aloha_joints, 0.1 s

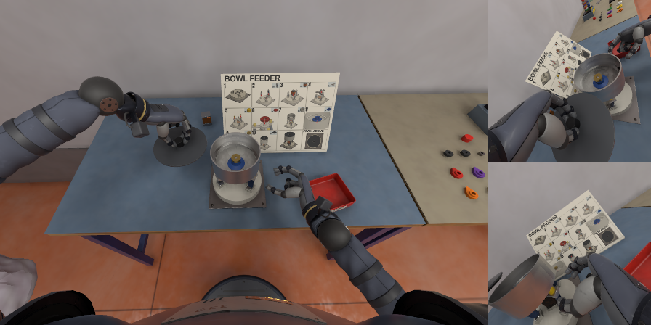R joints -18 28 -23 120 -11 -18 107, 442 -92 132, 44 84 -32, 89 -46 1, 46, tips 15 16 124, 24 77 125, 6 77 125, -10 40 66, -21 39 60. L joints 60 57 -62 111 76 -60 -1, 516 187 228, 0 0 -100, -65 76 0, 15, tips 15 -29 124, 24 -60 125, 6 -59 125, -10 -43 56, -22 -41 51. Torso joints 798. Base. Head 0 55. Camera 121 0 679, 57 0 -82, 0 -100 0
[1.041, 1.002, -1.084, 1.933, 1.329, -1.045, -0.015, 0.16, 0.015, -0.029, 0.124, 0.024, -0.060, 0.125, 0.006, -0.059, 0.125, -0.010, -0.043, 0.056, -0.022, -0.041, 0.051, -0.311, 0.491, -0.405, 2.092, -0.187, -0.311, 1.863, 0.48, 0.015, 0.016, 0.124, 0.024, 0.077, 0.125, 0.006, 0.077, 0.125, -0.010, 0.040, 0.066, -0.021, 0.039, 0.060, 0.798, 0.000, 0.000, 0.000, -0.001, 0.959]

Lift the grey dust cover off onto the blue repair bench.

[0.985, 1.060, -1.065, 1.814, 1.517, -1.006, -0.363, 0.01, 0.017, -0.049, 0.117, 0.022, -0.050, 0.122, 0.005, -0.049, 0.121, -0.010, -0.044, 0.056, -0.021, -0.041, 0.051, -0.337, 0.442, -0.390, 2.071, -0.211, -0.290, 1.859, 0.48, 0.015, 0.017, 0.124, 0.024, 0.077, 0.125, 0.006, 0.077, 0.125, -0.011, 0.040, 0.066, -0.021, 0.039, 0.060, 0.798, 0.000, 0.000, 0.000, -0.001, 0.958]
